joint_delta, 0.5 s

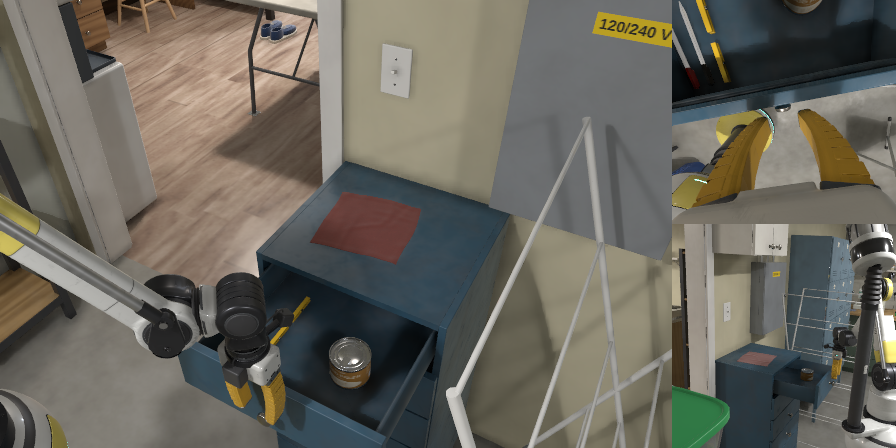R joints 5 29 145 0 90 -50, 509 -42 92, 1 0 -100, 71 -71 0, 44. Torso joints 114. Camera 496 -631 982, 19 74 -64, 97 -26 -1

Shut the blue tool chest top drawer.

R480516485499501520499
